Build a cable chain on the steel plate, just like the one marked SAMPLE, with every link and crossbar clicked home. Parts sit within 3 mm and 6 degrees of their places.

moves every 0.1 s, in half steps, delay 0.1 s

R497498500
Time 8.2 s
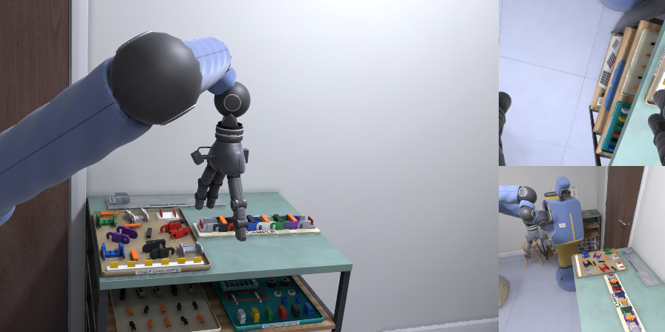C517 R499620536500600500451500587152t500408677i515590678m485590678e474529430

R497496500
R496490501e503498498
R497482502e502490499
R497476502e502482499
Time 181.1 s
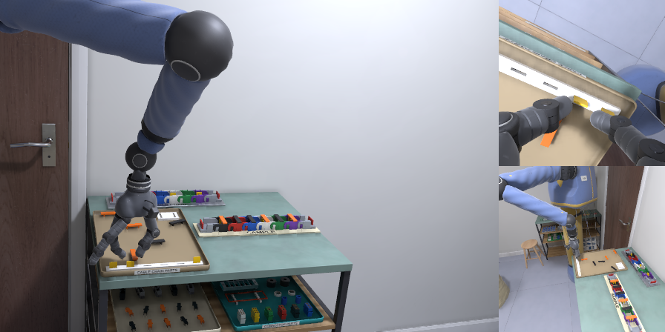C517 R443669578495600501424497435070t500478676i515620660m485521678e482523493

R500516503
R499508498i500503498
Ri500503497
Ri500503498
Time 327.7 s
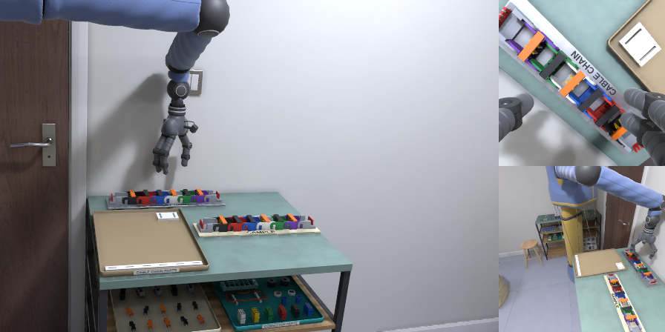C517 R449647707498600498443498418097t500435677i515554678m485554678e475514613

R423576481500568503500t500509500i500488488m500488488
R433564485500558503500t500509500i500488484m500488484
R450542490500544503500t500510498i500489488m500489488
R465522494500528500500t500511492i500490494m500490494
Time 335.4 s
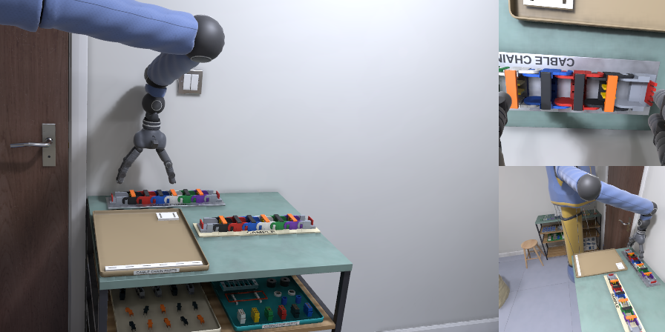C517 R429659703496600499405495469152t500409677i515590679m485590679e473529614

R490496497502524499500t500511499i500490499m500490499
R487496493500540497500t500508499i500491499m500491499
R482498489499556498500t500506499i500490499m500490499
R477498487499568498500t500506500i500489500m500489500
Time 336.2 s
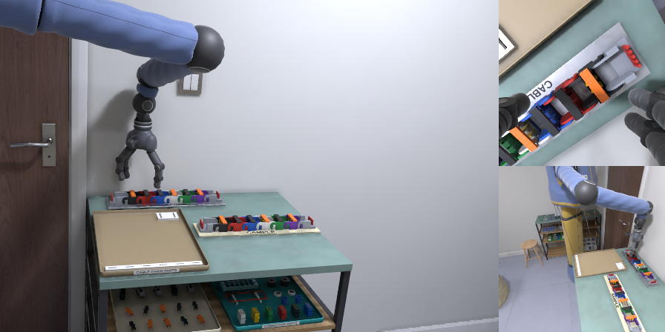C517 R423659699498600501410498545106t500431677i515560678m485560678e474535610

R476500488499578498500t500509500i500489500m500489500e496494511
R475502494499576498500t500509500i500495500m500495500e493500513
R477514500499566498500t500509500i500496500m500497500e488522511
R481532502497552500500t500509500i500498500m500498500e486536511
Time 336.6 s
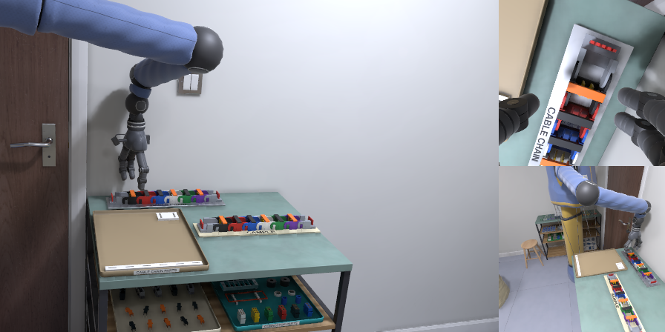C517 R419659698500600501448499585085t500442677i515549678m485549678e473536612

R485540504498534501500t500501500i500497500m500497500
R491532504500518500500t500510499i500489499m500489499
R494520502502508499500t500502500i500499500m500499500
Rt500513499i500494500m500494500
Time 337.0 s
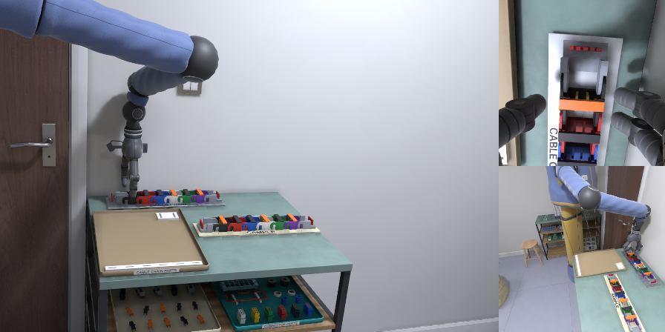C517 R417667699500600500468500595069t500451676i515542678m485543678e471542614

Rt500499500i500505500m500505500
R497496500500500500500t500498500
Ri500505500m500505500
hold
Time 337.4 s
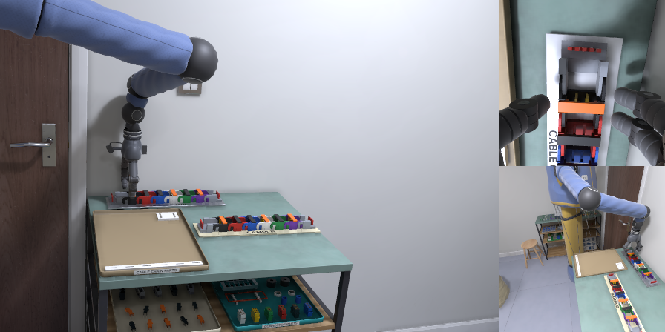C517 R416667699500600500469500595071t500452676i515546678m485546678e470543614

R497502500
R496510498
R493518498
R494520499
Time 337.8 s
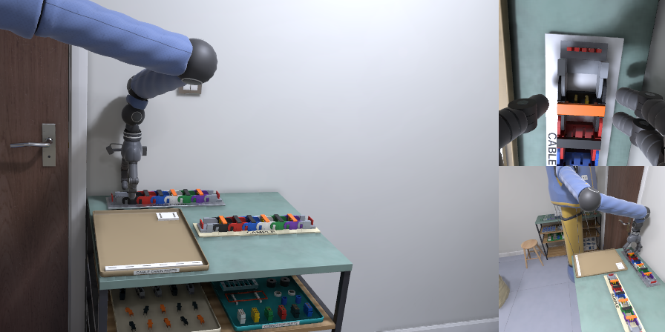C517 R416669699500600500468500595073t500451676i515547678m485547678e470544614

R497516500
R497506500
hold
hold
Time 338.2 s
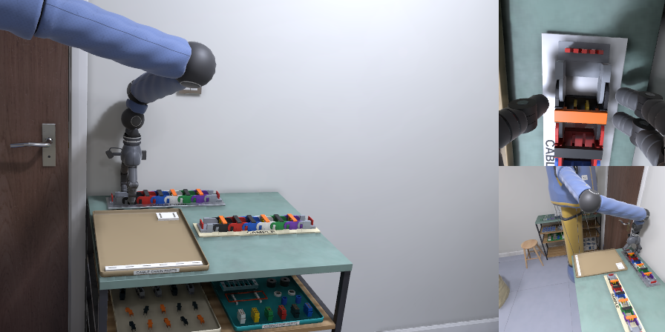C517 R416672699500600500468500595073t500451676i515547678m485547678e469546614

hold
Rt500505500i500495500m500495500
hold
Rt500505500i500495500m500495500
Rt500505500i500495500m500495500
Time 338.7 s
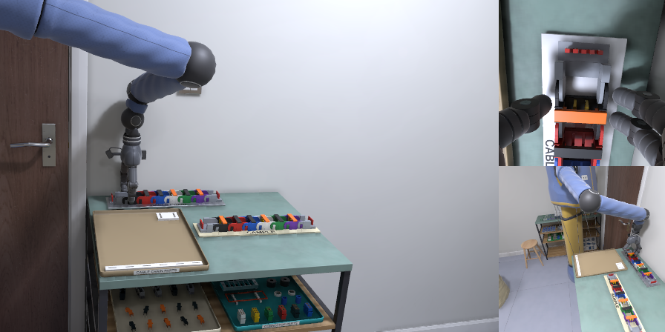C517 R416672699500600500468500595065t500455676i515543678m485543678e469546614

Rt500505500i500495500m500495500
Rt500505500i500495500m500495500
Rt500505500i500495500m500495500
Rt500499500i500495500m500495500
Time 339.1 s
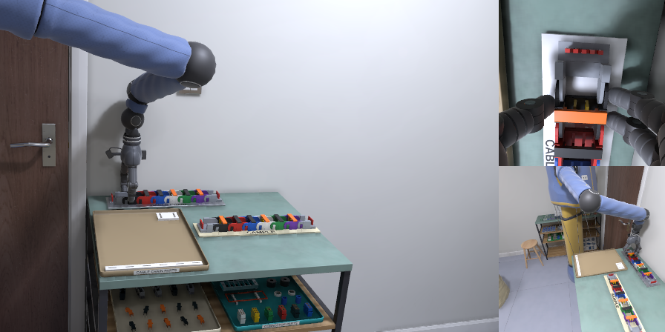C517 R416672699500600500468500595055t500460677i515538678m485538678e469546614

Rt500502500i500499500m500499500
Rt500507499i500496499m500496499
Rt500513498i500494499m500494499
Rt500513497i500492498m500492498
R497496500t500513497i500490498m500491498
R497492500t500513497m500490498
R497494500
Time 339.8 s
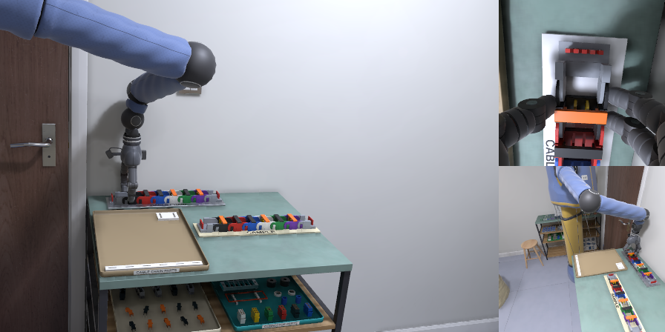C517 R416672699500600500468500595052t500462677i515536678m485536678e469546614

R497500500
R497506500
R496506498
R496508498
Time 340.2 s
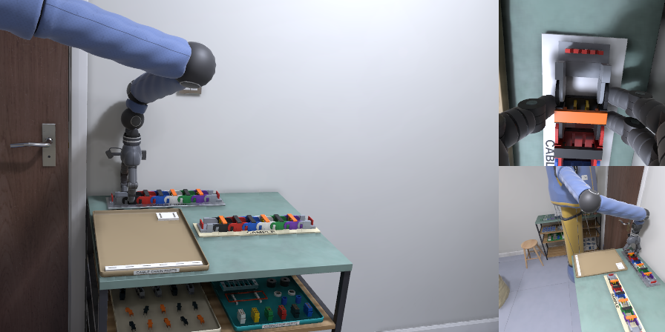C517 R416672699500600500468500595052t500462677i515536678m485536678e469546614

hold
R497506500
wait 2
R497502500
R497500500
R497498500
R497494500
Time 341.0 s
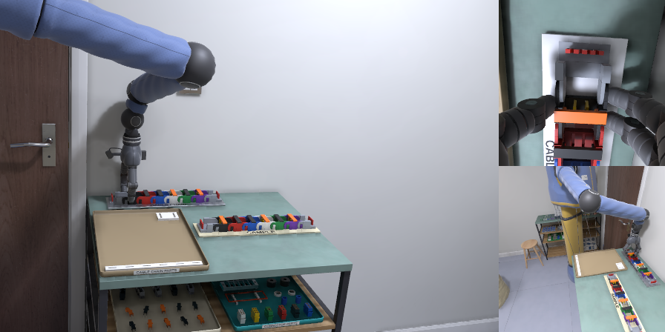C517 R416672699500600500468500595052t500461676i515536678m485536678e469546614

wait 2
R497498500t500510498i500493499m500493499
Rt500503500i500498500m500498500
R497492500t500499500i500501500m500501500
R497484500t500498500i500502500m500502500
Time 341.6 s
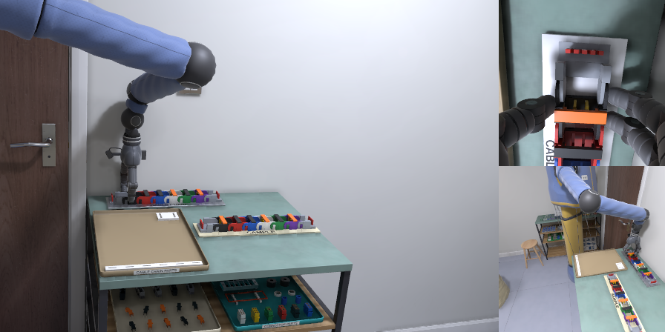C517 R416672699500600500468500595054t500460677i515537678m485537678e469546614

R497472500t500497500i500503500m500503500e504482502
R499460496t500496500i500504500m500504500
R505434486t500492500i500509500m500509500
R511410479t500494500
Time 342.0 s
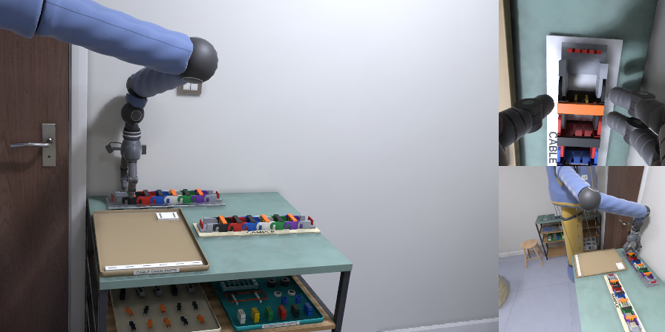C517 R416666698500600500468500595061t500456677i515540678m485540678e470543614

R509398478e526442478
R502402483e521442484
R498424491e510444500
R498452497e505448506
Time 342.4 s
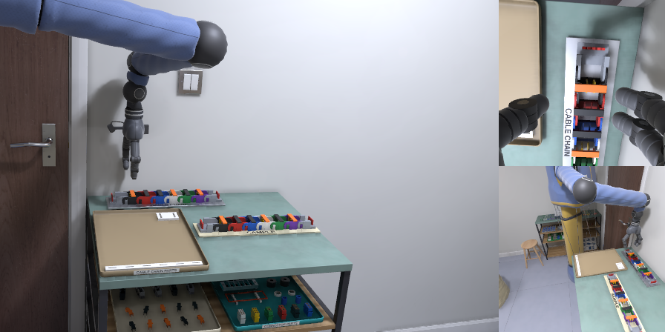C517 R418646694500600501468499595073t500451677i515547678m485547678e476532609

R497476500e500462510
Re501486502
hold
hold
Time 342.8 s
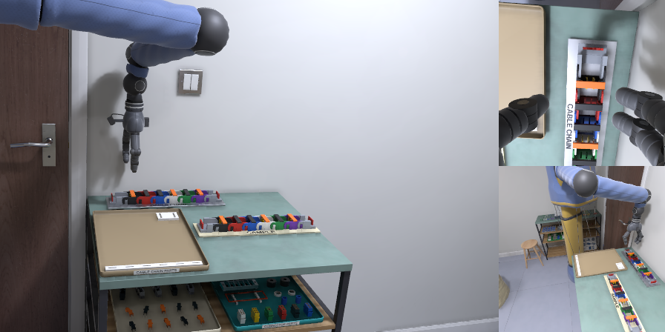C517 R418642694500600500468500595073t500451677i515547678m485547678e476524610

hold
hold
hold
hold
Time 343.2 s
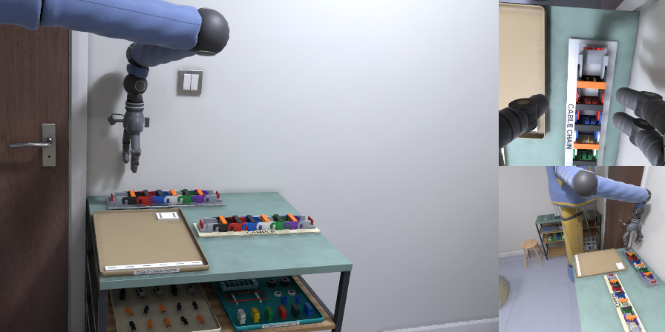C517 R418642694500600500468500595073t500451677i515547678m485547678e476524610

hold
hold
hold
hold
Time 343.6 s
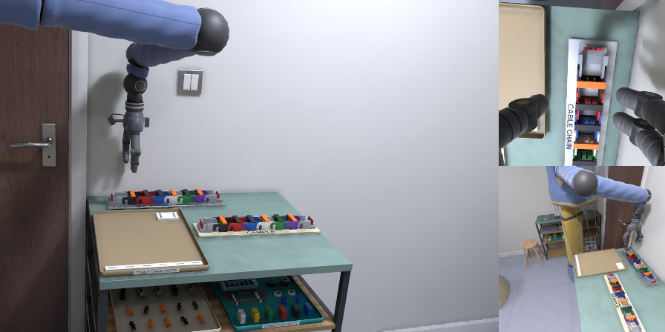C517 R418642694500600500468500595073t500451677i515547678m485547678e476524610

done
